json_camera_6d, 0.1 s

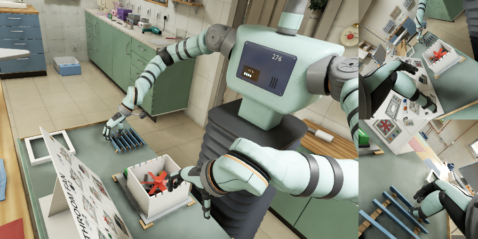R -279 79 999, -14 85 50, -80 20 -57, 21, tips 12 22 105, 18 56 105, 4 56 106. L 22 176 515, -14 85 51, 71 44 -55, 81, tips 13 10 103, 18 -89 104, 3 -90 105. Base. Camera 1512, 14 -85 -51
{"right": {"position": [-0.279, 0.079, 0.999], "rotation": [0.585, 0.479, -0.654, -0.799, 0.203, -0.566], "gripper": 0.021, "thumb": [0.012, 0.022, 0.105], "index": [0.018, 0.056, 0.105], "middle": [0.004, 0.056, 0.106]}, "left": {"position": [0.022, 0.176, 0.515], "rotation": [0.689, -0.289, 0.664, 0.712, 0.442, -0.546], "gripper": 0.081, "thumb": [0.013, 0.010, 0.103], "index": [0.018, -0.089, 0.104], "middle": [0.003, -0.090, 0.105]}, "base": [0.000, 0.000, 0.000]}

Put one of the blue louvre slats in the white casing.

{"right": {"position": [-0.281, 0.083, 0.997], "rotation": [0.585, 0.479, -0.654, -0.799, 0.203, -0.566], "gripper": 0.014, "thumb": [0.012, 0.026, 0.105], "index": [0.018, 0.053, 0.105], "middle": [0.004, 0.053, 0.106]}, "left": {"position": [0.022, 0.176, 0.515], "rotation": [0.689, -0.289, 0.664, 0.712, 0.442, -0.546], "gripper": 0.081, "thumb": [0.013, 0.010, 0.103], "index": [0.018, -0.089, 0.104], "middle": [0.003, -0.090, 0.105]}, "base": [0.000, 0.000, 0.000]}
